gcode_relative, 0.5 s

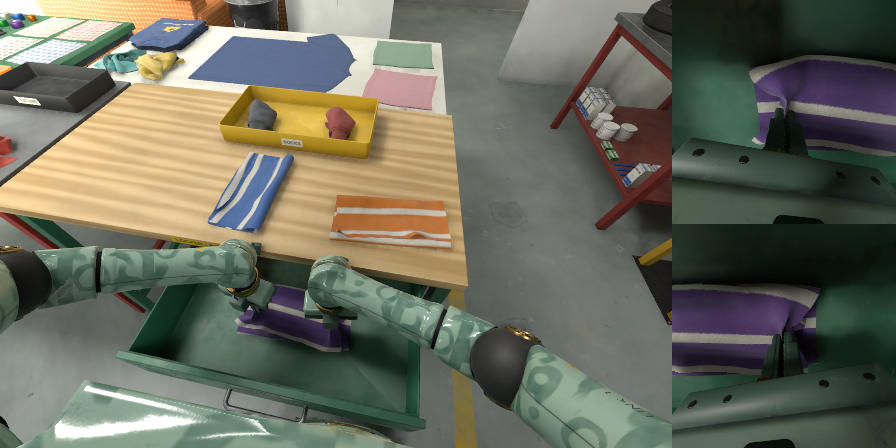R 362 64 725, 0 0 -100, 14 -99 0, 4. L 366 251 724, 0 0 -100, -18 -98 0, 4. Base. Head 10 52. Camera 127 13 1406, 61 11 -79, 17 -99 0

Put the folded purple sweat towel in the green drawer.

T1 G91 G1 X0.3 Y-0.2 Z-11.6 A0.0 B0.0 C0.0 S4.9
T2 G91 G1 X-0.7 Y0.0 Z-10.7 A0.0 B0.0 C0.0 S0.0
